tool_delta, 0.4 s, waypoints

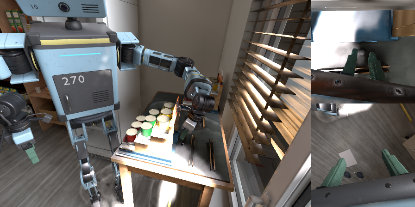R -460 443 423, 1 100 0, 69 0 -73, 77. L 145 481 587, -27 95 16, 51 0 86, 24. Base. Camera 551, 1 46 89, 100 -2 0

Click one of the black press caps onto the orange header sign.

R500500501500500500500 L487499542501501501500 B500500500
